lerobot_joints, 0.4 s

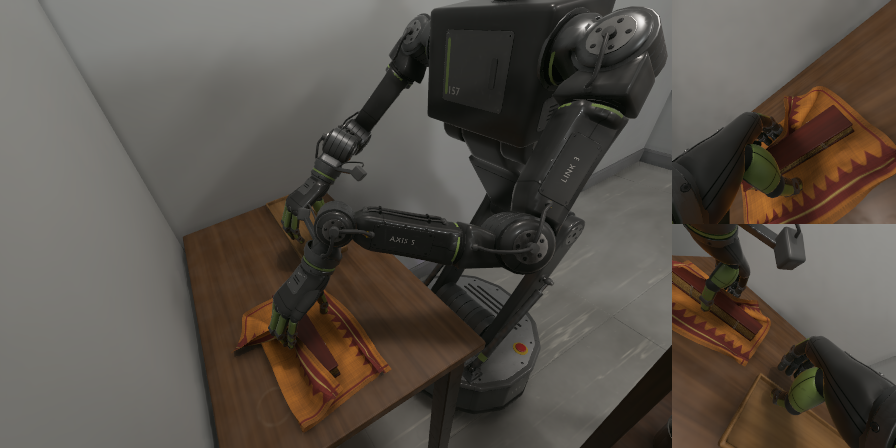R joints 33 25 -49 112 9 -82 48, 501 -81 86, 14 1 -99, 99 10 14, 28, tips 15 25 124, 21 68 125, 4 68 125, -13 69 121, -27 71 109. L joints 41 11 -36 78 12 -78 35, 600 109 44, -5 0 -100, -100 -4 5, 68, tips 15 -5 124, 21 -88 125, 4 -88 125, -12 -88 122, -27 -90 109. Torso joints 451. Base. Camera 652 504 549, -29 -75 -60, -88 45 -14
{"right_j1.pos": 33.4, "right_j2.pos": 24.6, "right_j3.pos": -49.0, "right_j4.pos": 111.6, "right_j5.pos": 9.1, "right_j6.pos": -82.2, "right_j7.pos": 48.3, "right_grip.pos": 29, "right_thumb_x.pos": 15.1, "right_thumb_y.pos": 25.1, "right_thumb_z.pos": 123.9, "right_index_x.pos": 21.1, "right_index_y.pos": 67.9, "right_index_z.pos": 125.0, "right_middle_x.pos": 3.7, "right_middle_y.pos": 67.9, "right_middle_z.pos": 124.6, "right_ring_x.pos": -12.6, "right_ring_y.pos": 69.2, "right_ring_z.pos": 121.2, "right_little_x.pos": -27.2, "right_little_y.pos": 71.2, "right_little_z.pos": 109.3, "left_j1.pos": 40.6, "left_j2.pos": 10.9, "left_j3.pos": -36.1, "left_j4.pos": 77.9, "left_j5.pos": 11.7, "left_j6.pos": -77.7, "left_j7.pos": 34.6, "left_grip.pos": 70, "left_thumb_x.pos": 15.2, "left_thumb_y.pos": -5.4, "left_thumb_z.pos": 124.2, "left_index_x.pos": 20.6, "left_index_y.pos": -88.0, "left_index_z.pos": 125.3, "left_middle_x.pos": 4.4, "left_middle_y.pos": -88.1, "left_middle_z.pos": 125.4, "left_ring_x.pos": -12.1, "left_ring_y.pos": -88.3, "left_ring_z.pos": 122.0, "left_little_x.pos": -27.5, "left_little_y.pos": -90.1, "left_little_z.pos": 108.8, "t1.pos": 450.8, "forward.pos": 0.0, "left.pos": 0.0, "turn_left.pos": 0.0}

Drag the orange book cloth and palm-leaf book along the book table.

{"right_j1.pos": 33.8, "right_j2.pos": 24.7, "right_j3.pos": -49.0, "right_j4.pos": 111.1, "right_j5.pos": 9.9, "right_j6.pos": -81.4, "right_j7.pos": 47.5, "right_grip.pos": 42, "right_thumb_x.pos": 15.1, "right_thumb_y.pos": 18.1, "right_thumb_z.pos": 123.9, "right_index_x.pos": 21.1, "right_index_y.pos": 74.9, "right_index_z.pos": 125.0, "right_middle_x.pos": 3.7, "right_middle_y.pos": 74.9, "right_middle_z.pos": 124.6, "right_ring_x.pos": -12.6, "right_ring_y.pos": 75.2, "right_ring_z.pos": 121.2, "right_little_x.pos": -27.2, "right_little_y.pos": 77.2, "right_little_z.pos": 109.3, "left_j1.pos": 40.3, "left_j2.pos": 11.0, "left_j3.pos": -36.1, "left_j4.pos": 78.7, "left_j5.pos": 11.6, "left_j6.pos": -78.0, "left_j7.pos": 34.8, "left_grip.pos": 93, "left_thumb_x.pos": 15.2, "left_thumb_y.pos": 8.6, "left_thumb_z.pos": 123.7, "left_index_x.pos": 20.6, "left_index_y.pos": -103.0, "left_index_z.pos": 124.8, "left_middle_x.pos": 4.4, "left_middle_y.pos": -103.2, "left_middle_z.pos": 125.4, "left_ring_x.pos": -12.1, "left_ring_y.pos": -101.8, "left_ring_z.pos": 122.0, "left_little_x.pos": -27.5, "left_little_y.pos": -101.1, "left_little_z.pos": 104.3, "t1.pos": 450.8, "forward.pos": 0.0, "left.pos": 0.0, "turn_left.pos": 0.0}
